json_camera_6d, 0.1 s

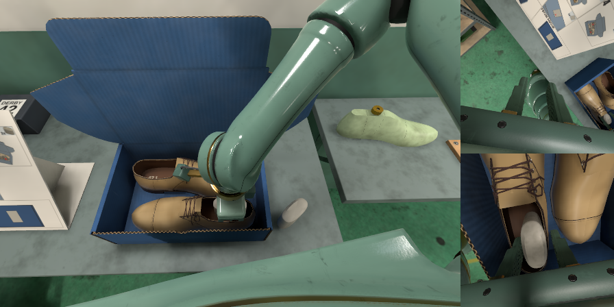R -3 111 474, -2 49 87, -5 -87 49, 42. L -483 89 167, -4 39 92, 76 -59 29, 30. Base. Head -12 57. Camera 546, 0 -54 -84
{"right": {"position": [-0.003, 0.111, 0.474], "rotation": [-0.999, 0.029, -0.041, -0.046, -0.873, 0.486], "gripper": 0.042}, "left": {"position": [-0.483, 0.089, 0.167], "rotation": [-0.653, -0.707, 0.272, 0.756, -0.588, 0.288], "gripper": 0.030}, "base": [0.000, 0.000, 0.000], "head": [-0.202, 1.000]}

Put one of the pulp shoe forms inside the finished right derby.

{"right": {"position": [-0.003, 0.109, 0.471], "rotation": [-0.999, 0.029, -0.041, -0.046, -0.872, 0.487], "gripper": 0.042}, "left": {"position": [-0.483, 0.089, 0.167], "rotation": [-0.653, -0.707, 0.272, 0.756, -0.588, 0.288], "gripper": 0.030}, "base": [0.000, 0.000, 0.000], "head": [-0.205, 0.998]}
